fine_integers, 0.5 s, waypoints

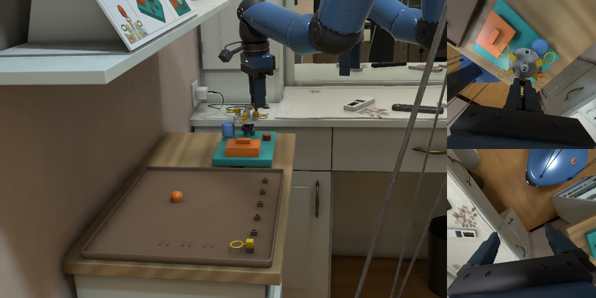R 334 -391 157, 0 0 -100, 0 100 0, 94. L 478 -75 125, -2 -3 -100, 76 -66 0, 11. Base. Camera -92 1110 481, 47 -81 -34, -87 -48 -5
33381,-39066,15663,0,-31412,2,9400,47832,-7517,12491,28439,12974,-457,1080,0,0,0

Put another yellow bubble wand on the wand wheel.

33396,-39077,15651,0,-31413,1,9400,47894,-7670,11093,28547,12895,-424,0,12,-6,-1
